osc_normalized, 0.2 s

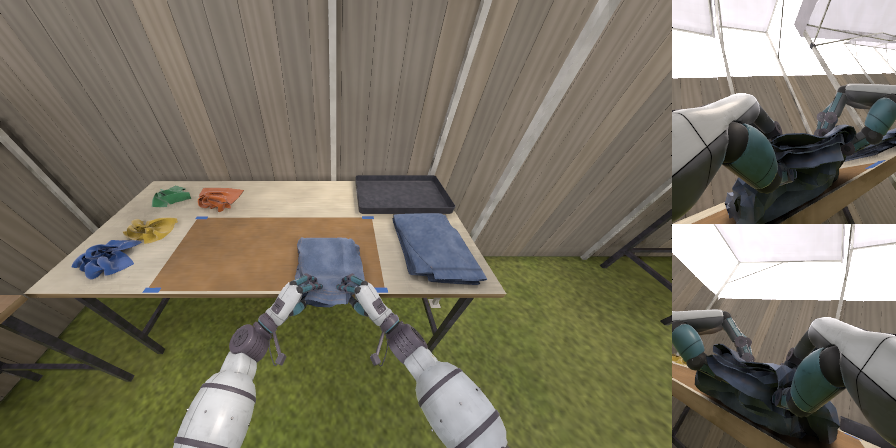R 539 -25 879, 64 65 -41, 40 18 90, 7, tips 20 37 154, 30 63 155, 6 65 155. L 541 68 879, 64 -64 -41, -39 18 -90, 8, tips 22 -37 154, 31 -64 155, 6 -65 155. Base. Head 0 42. Camera 118 0 1551, 74 0 -67, 0 -100 0

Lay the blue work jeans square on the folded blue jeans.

[0.090, 0.003, 0.154, 0.002, 0.128, -0.006, 1.00, 0.000, 0.000, 0.000, 0.000, 0.000, 0.000, 0.000, 0.000, 0.000, 0.089, 0.000, 0.152, 0.001, 0.137, -0.002, 1.00, 0.000, 0.000, 0.000, 0.000, 0.000, 0.000, 0.000, 0.000, 0.000, 0.000, 0.000, 0.000, 0.000, 0.000]
